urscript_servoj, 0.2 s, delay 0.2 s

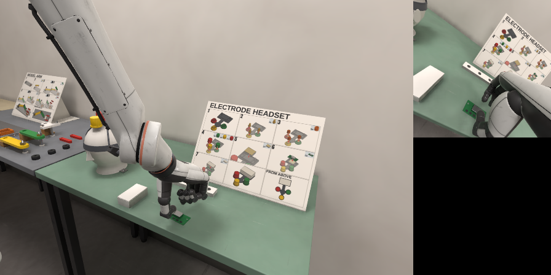R joints 36 30 128 115 25 -154, 527 -228 786, 2 -1 -100, 100 -9 2, 13, tips 24 42 154, 25 91 156, 9 62 106, -14 57 94, -31 55 85. Torso joints 531. Base. Camera 81 -528 1210, 84 42 -36, 46 -89 4
servoj([0.6224, 0.5190, 2.2283, 2.0088, 0.4298, -2.6955])
rq_move(231)
set_thumb([0.024, 0.042, 0.154])
set_index([0.025, 0.091, 0.156])
set_middle([0.009, 0.062, 0.106])
set_ring([-0.014, 0.057, 0.094])
set_little([-0.031, 0.055, 0.085])
set_torso([0.531])
set_base([0.000, 0.000, 0.0000])

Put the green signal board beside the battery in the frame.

servoj([0.6186, 0.5176, 2.2299, 2.0151, 0.4286, -2.6980])
set_little([-0.030, 0.055, 0.084])
set_base([0.000, 0.000, 0.0004])
